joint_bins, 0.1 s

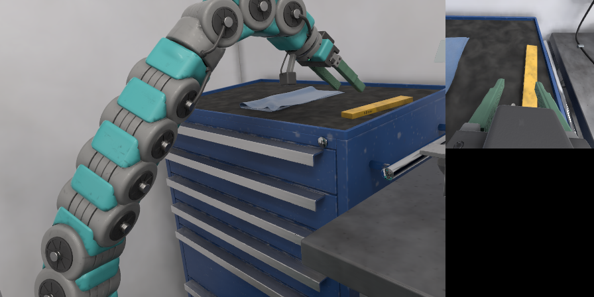R joints -27 5 14 6 -38 28 1, 670 -114 1024, 74 -10 -66, -14 -99 -1, 55. Torso joints 215. Camera -46 -596 1170, 58 76 -30, 77 -63 -11

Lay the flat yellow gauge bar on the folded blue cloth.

128 131 131 125 131 128 120 185 128
